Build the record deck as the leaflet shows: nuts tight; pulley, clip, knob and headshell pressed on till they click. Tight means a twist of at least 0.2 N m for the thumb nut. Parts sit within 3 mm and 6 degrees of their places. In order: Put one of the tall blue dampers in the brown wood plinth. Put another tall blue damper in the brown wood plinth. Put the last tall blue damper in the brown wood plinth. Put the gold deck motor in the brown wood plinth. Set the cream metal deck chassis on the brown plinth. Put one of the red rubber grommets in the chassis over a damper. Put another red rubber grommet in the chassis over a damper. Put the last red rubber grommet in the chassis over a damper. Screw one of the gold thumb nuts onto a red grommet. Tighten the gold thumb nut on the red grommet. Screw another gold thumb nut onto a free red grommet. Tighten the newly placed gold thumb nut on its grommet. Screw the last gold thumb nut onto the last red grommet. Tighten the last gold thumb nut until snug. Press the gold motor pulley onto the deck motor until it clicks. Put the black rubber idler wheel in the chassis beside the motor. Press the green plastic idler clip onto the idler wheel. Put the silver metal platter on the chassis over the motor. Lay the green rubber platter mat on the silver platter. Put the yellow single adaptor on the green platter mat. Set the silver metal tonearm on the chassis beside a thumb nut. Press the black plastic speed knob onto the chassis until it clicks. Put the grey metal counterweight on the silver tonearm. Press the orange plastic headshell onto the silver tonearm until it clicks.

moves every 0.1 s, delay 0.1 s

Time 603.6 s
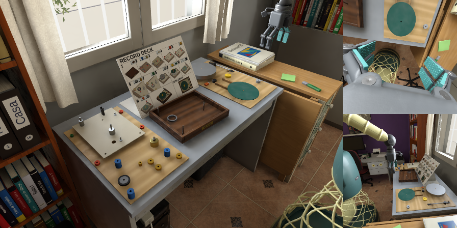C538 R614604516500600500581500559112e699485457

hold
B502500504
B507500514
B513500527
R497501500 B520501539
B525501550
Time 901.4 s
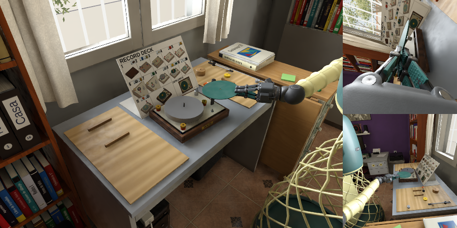C538 R572648486405510530510600497002e732622528

R452496483500493500500e454506503
R452496483500493500500e454504503
R453497482500493499500e454502502
R454497481500493499500e454501500
R457499481500493500500e457501498
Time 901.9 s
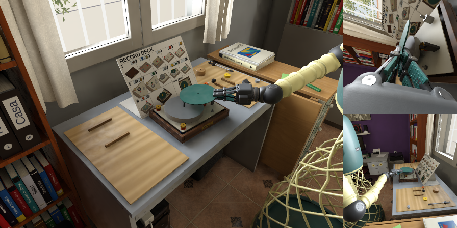C538 R545646477402510517510599499002e706626529

R462501484500494500500e463500498
R477506491e478501496
R491510498500499500500e493503496
R499508500e501504497
R500504500e501502498
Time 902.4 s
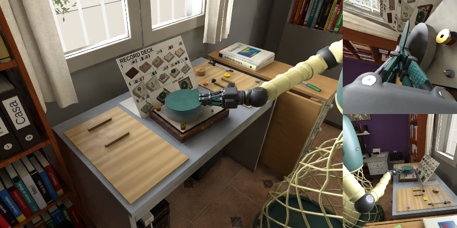C538 R532649471401510510510599499002e691627527

Re501500499
hold
R500500500
hold
hold
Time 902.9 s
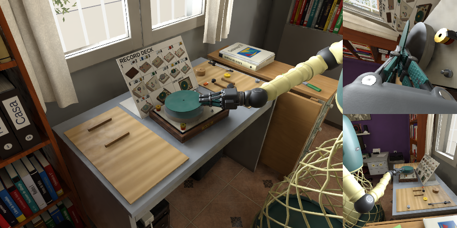C538 R531649471401510510510599499002e690627527

hold
R501504500
R502507500
R501507500
R500506500
R500506500
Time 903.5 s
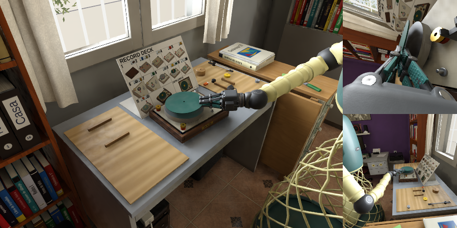C538 R532651471401510510510599499002e691628526

R500505500
R501504499
R501503499
R501502499499499498500
hold
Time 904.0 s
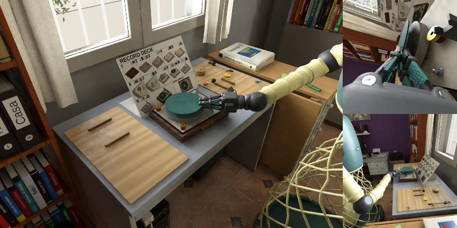C538 R532653471401509511509600499003e692629524

hold
R500497499
R500492500
R500490499
R501492499e501499502
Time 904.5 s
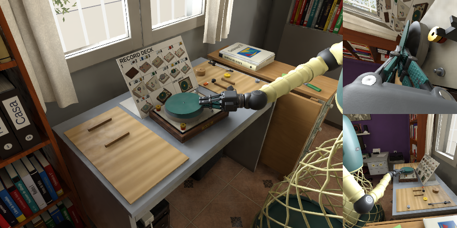C538 R532651471401511510511599499002e691627527

R500494500
hold
hold
hold
R500503499
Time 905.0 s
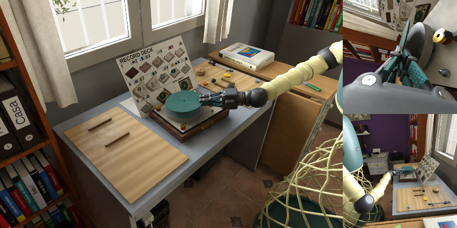C538 R532649471401511510511599499002e691627527

R499506499
R499506500
R499505500
R500505500
R501505499
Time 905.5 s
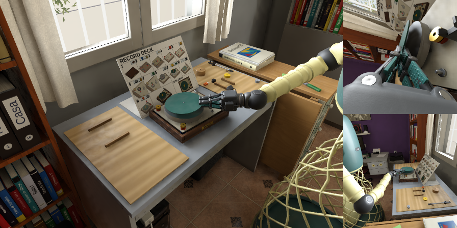C538 R532652471401510510510599499002e691628526

hold
R500502499
hold
hold
R500497500
R499493500
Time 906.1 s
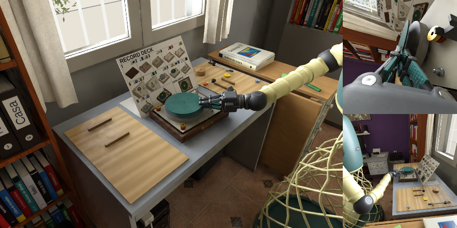C538 R532652471401510510510599499002e692629525

R499490500
R500491500
R500494499
R500497499
hold
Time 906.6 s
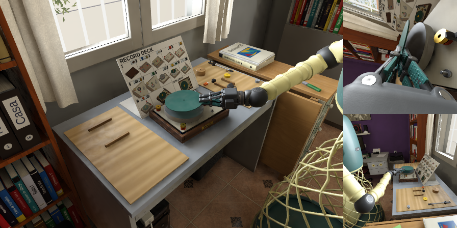C538 R532649471401511510511599499002e690626528

hold
hold
R500504500e503505495
R501508499
R501508499
R500507500
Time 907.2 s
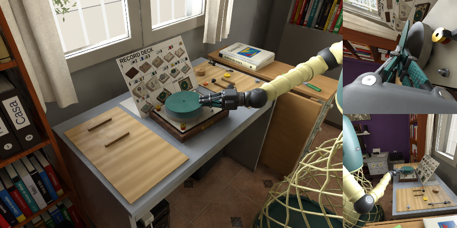C538 R532651471401511510511599499002e691628526

R500506500
R500506500
R500505500500500499500
R500504500
hold
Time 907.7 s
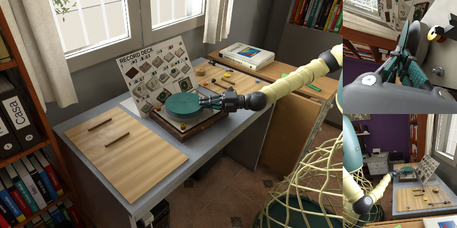C538 R532653471401508510508600499003e692630524

hold
R500499500
R500494500
R500492500
R500491500
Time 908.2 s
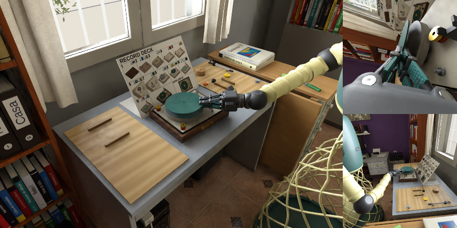C538 R532651471401510510510599499002e692628526

R501494499
R500497499
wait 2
R500499500
hold
R500500500
R500503500
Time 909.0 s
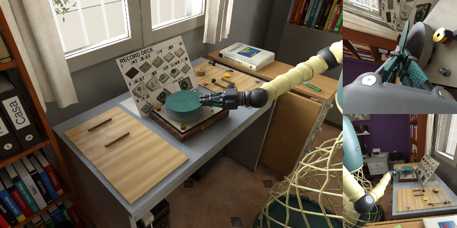C538 R532649471401510510510599499002e691627527

R500507501
R500507500
R500505500
R500505500
R500505500e502505495
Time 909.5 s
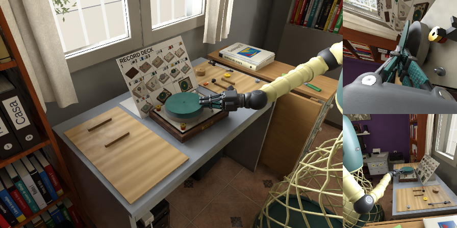C538 R532652471401510510510599499002e692628526

hold
hold
R500500499
hold
R500500499500500499514
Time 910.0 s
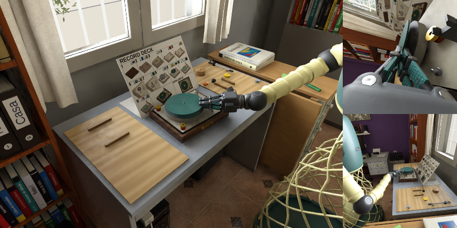C538 R532654471401510510510599499002e692629525

R500498500499500495504
R499496500499499491512
R498497501499500487500
R498498500499500485500
R498499500498500484500
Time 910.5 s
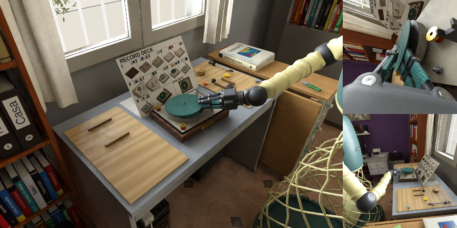C538 R532652471404525510525597497018e684618534

R499499500498500483500
R501500500499499484500
R502501500499499486500e479472514
R504501499499500488500
R506500499499500491500
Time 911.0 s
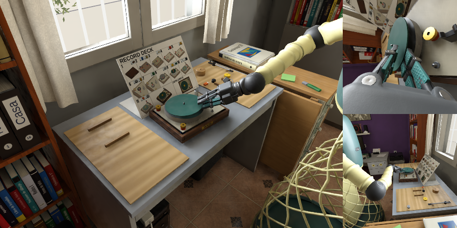C538 R532653471414551509550586495018e672603543

R511500499
R514500498
R510500498
R503500499
hold
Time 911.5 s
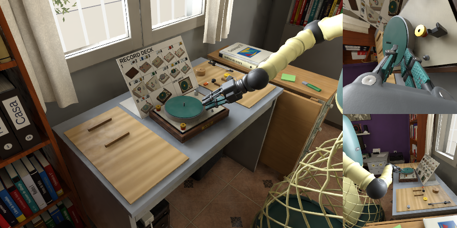C538 R537653471417555508555583495018e674601544

hold
R503494507500500498532
R507487515499501496500e505482512
R510480526499501493500e508469519
R514480535499500490500e510457525
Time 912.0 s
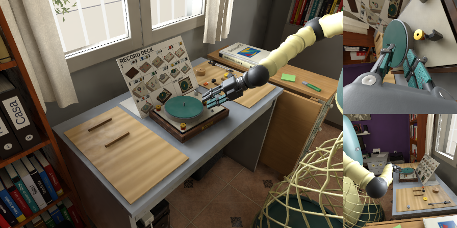C538 R539650474419558508558582494044e675597547

R517489543499500489500e514454525
R520503547499501488500e517458521
R520509548499501487500e516461517
R520511547498500486500e514464514
R519510547498500486500
